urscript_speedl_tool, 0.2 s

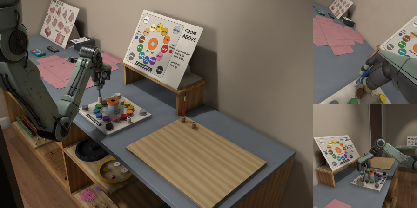R -271 717 1378, -8 99 9, 29 -6 96, 0, tips 19 45 148, 31 66 150, 8 58 148, -14 51 67. Base. Camera 831, 1 51 86, 100 -2 0

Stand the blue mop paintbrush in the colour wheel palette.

speedl(in_tool([-0.007, 0.001, 0.023, 0.00, 0.00, 0.00]), a=5)
rq_move(255)
set_thumb([0.000, 0.000, 0.000])
set_index([0.000, 0.000, 0.000])
set_middle([0.000, 0.000, 0.000])
set_ring([0.000, 0.000, 0.000])
set_base([0.000, 0.000, 0.00])
